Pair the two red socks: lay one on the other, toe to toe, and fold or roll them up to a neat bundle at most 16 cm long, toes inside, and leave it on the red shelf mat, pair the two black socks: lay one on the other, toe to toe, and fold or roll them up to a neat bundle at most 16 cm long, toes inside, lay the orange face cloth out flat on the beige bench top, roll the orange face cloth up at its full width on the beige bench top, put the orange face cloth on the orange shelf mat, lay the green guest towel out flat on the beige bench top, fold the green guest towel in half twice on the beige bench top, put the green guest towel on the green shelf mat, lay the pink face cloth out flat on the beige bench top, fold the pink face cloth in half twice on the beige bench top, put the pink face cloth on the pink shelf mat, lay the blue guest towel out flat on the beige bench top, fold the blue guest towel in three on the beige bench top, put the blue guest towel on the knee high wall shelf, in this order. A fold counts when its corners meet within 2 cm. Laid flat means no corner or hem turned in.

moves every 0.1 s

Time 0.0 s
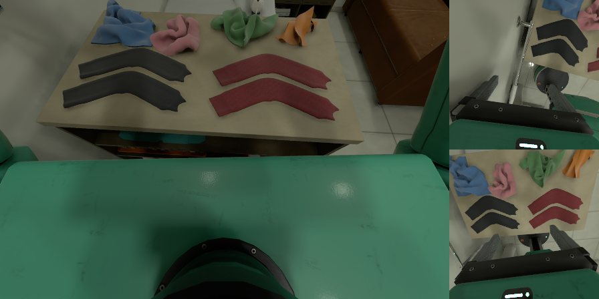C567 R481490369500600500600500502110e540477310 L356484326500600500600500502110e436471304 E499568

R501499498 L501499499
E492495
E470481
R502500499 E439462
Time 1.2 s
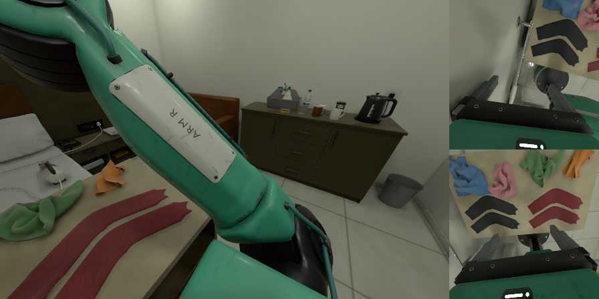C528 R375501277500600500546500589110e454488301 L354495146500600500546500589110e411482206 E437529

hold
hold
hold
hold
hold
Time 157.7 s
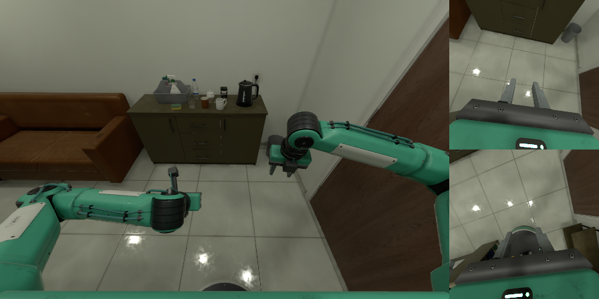C540 R547604338503598517598500483050e634566301 L465625328501577564600499499036e375597305 E500542

B498501515
B499501508
B500500504
B500501506
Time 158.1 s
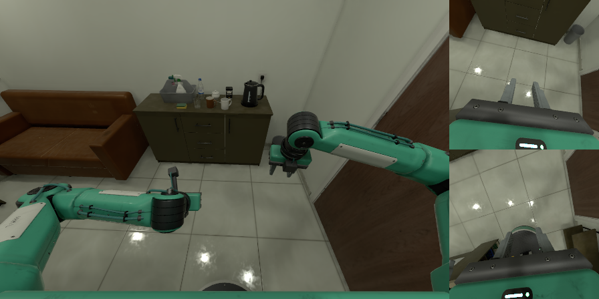C540 R547604338503598517598500483050e633566302 L465625329501577564600499499036e374597305 E500542

B500502512
B500503519
B501503525
B501505532
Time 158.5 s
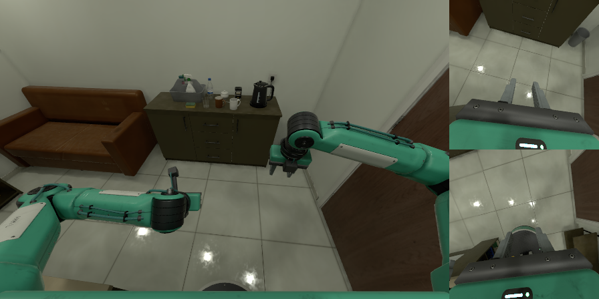C540 R547604338503598517599500483050e633566303 L465625328501577564600500499036e374597305 E500542

B501506539
B501506545
B501507551
B501508556
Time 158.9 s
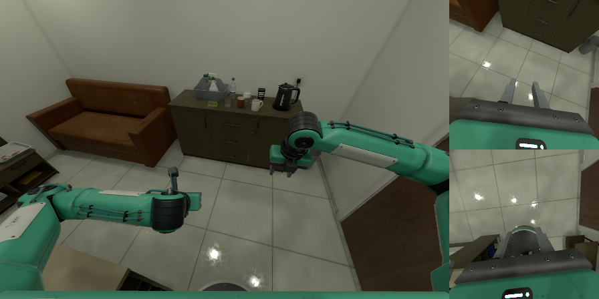C540 R547604337503598517599500483050e635566299 L465625328501577564600500499036e376597307 E500542

B502509561
B502510566
B502511570
B501511574
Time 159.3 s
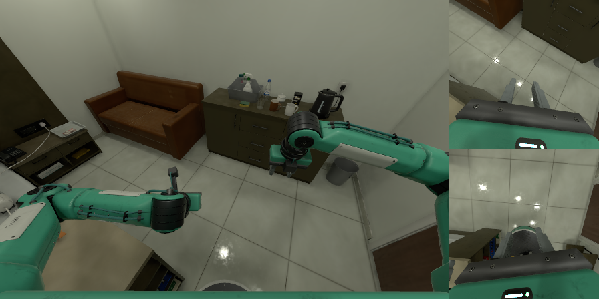C540 R547605337503598517599500483050e635566298 L465625328501577564600500499036e377597307 E500542

B501511577
B501511580
B502512582
B502512584
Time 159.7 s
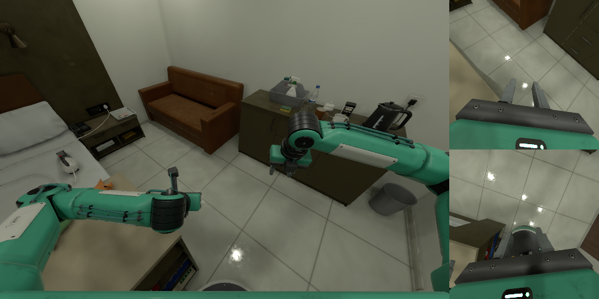C540 R547604337503598517599500483050e632566302 L465625328501577564600500499036e374597304 E500542

B502512585
B502513585
B502513585
B501512584
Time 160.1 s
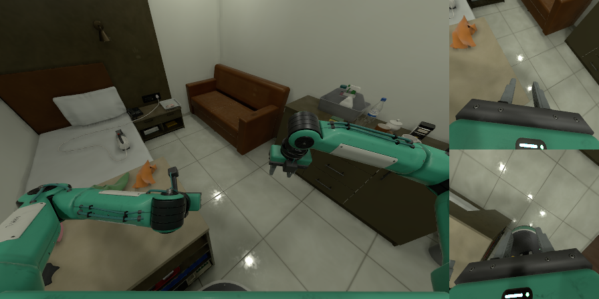C540 R547604337503598517599500483050e636566298 L465625328501577564600499499036e377597308 E500542

B501512583
B501512581
B502512579
B502511576
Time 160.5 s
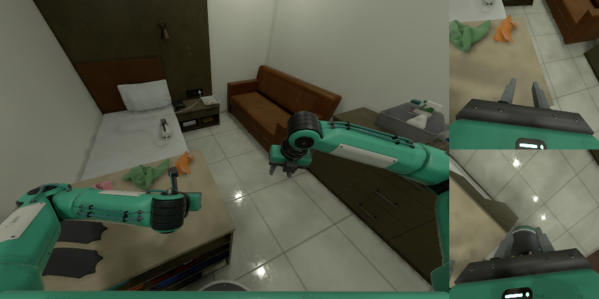C540 R547604337503598517599500483050e636566298 L465625328501577564600499499036e377597308 E500542

B502510573
B501510569
B501510564
B501509559
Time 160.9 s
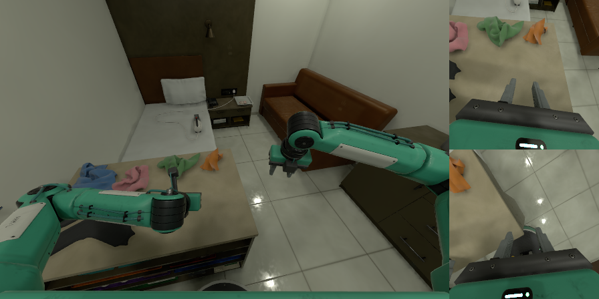C540 R547604337503598517598500483050e635566299 L465625328501577564600499499036e376597307 E500542

B501508554
B501507549
B501506543
B501505537
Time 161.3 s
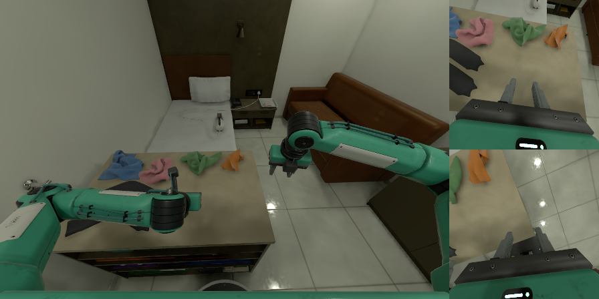C540 R547604337503598517598500483050e634566300 L465625328501577564600499499036e375597306 E500542

B501504530
B501503524
B501503517
B500502510
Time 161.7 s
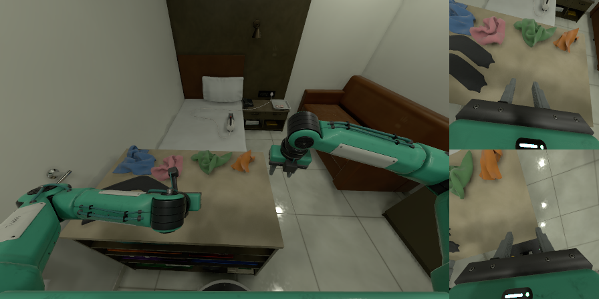C540 R547604337503598517598500483050e633566302 L465625328501577564600499499036e374597304 E500542

hold
hold
hold
hold
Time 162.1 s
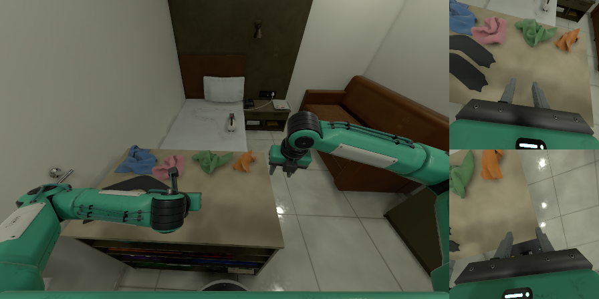C540 R547604338503598517599500483050e632566303 L465625328501577564600500499036e374597304 E500542

hold
hold
hold
R494504500499501500503 L492502503497494499507
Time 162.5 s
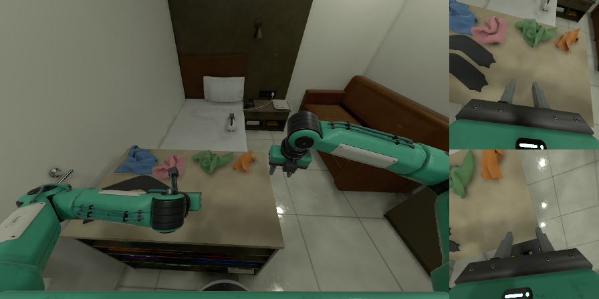C540 R546605338503598517598500483050e633566303 L464625329500577564600499500036e374597304 E500542

R487509501497502501496 L483505507493488497513
R484511502497502501500 L479506509492486497500
R484511502497503501492 L479506508492486497506
R485511501497503501500 L479506508492486497500
